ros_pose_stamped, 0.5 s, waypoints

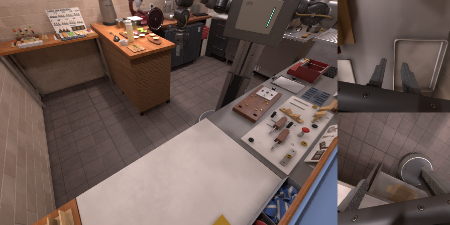R 431 -350 1186, 0 0 -100, -91 -42 0, 110. L 22 808 907, 0 0 -100, 48 88 0, 31. Base. Camera 1270 210 1580, -56 -43 -71, -62 79 0
right_pose: {position: {x: 0.4307, y: -0.3504, z: 1.1863}, orientation: {x: -0.842, y: 0.540, z: -0.001, w: 0.000}}
right_gripper: {position: 0.1100}
left_pose: {position: {x: 0.0220, y: 0.8082, z: 0.9074}, orientation: {x: -0.247, y: -0.969, z: -0.001, w: 0.000}}
left_gripper: {position: 0.0306}
base: {forward: 0.0000, left: 0.0000, turn_left: 0.000}

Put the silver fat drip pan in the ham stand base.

right_pose: {position: {x: 0.4308, y: -0.3507, z: 1.1860}, orientation: {x: -0.842, y: 0.539, z: -0.003, w: 0.000}}
left_pose: {position: {x: 0.0241, y: 0.8090, z: 0.9031}, orientation: {x: -0.145, y: -0.989, z: 0.000, w: 0.000}}
